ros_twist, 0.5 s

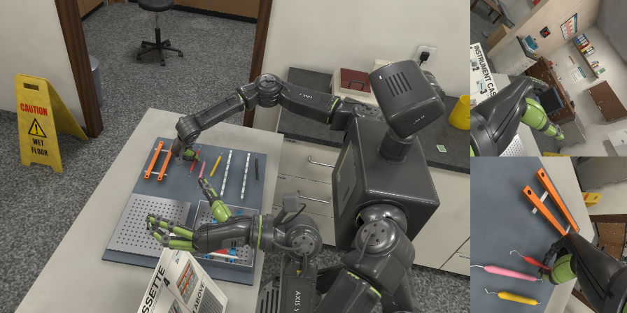R 575 -233 909, -45 -36 -82, 89 -23 -39, 0, tips 18 24 125, 20 43 116, 6 35 72, -9 33 68, -19 34 62. L 470 303 1334, 83 -56 3, -56 -82 10, 96, tips 15 12 123, 21 -106 124, 4 -106 125, -13 -107 122, -28 -104 102. Base. Camera 355 696 1839, 5 -72 -69, -98 -15 9

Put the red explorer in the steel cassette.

right_twist: {linear: {x: 0.001, y: 0.000, z: 0.037}, angular: {x: 0.00, y: 0.00, z: 0.00}}
right_gripper: {position: 0.000}
right_thumb: {thumb_x: 0.000, thumb_y: 0.000, thumb_z: 0.000}
right_index: {index_x: 0.000, index_y: 0.000, index_z: 0.000}
right_middle: {middle_x: 0.000, middle_y: 0.000, middle_z: 0.000}
right_ring: {ring_x: 0.000, ring_y: 0.000, ring_z: 0.000}
right_little: {little_x: 0.000, little_y: 0.000, little_z: 0.000}
left_twist: {linear: {x: -0.001, y: 0.000, z: 0.000}, angular: {x: 0.00, y: 0.00, z: 0.00}}
left_gripper: {position: 0.096}
left_thumb: {thumb_x: 0.000, thumb_y: 0.000, thumb_z: 0.000}
left_index: {index_x: 0.000, index_y: 0.000, index_z: 0.000}
left_middle: {middle_x: 0.000, middle_y: 0.000, middle_z: 0.000}
left_ring: {ring_x: 0.000, ring_y: 0.000, ring_z: 0.000}
left_little: {little_x: 0.000, little_y: 0.000, little_z: 0.000}
cmd_vel: {linear: {x: 0.000, y: 0.000}, angular: {z: 0.000}}
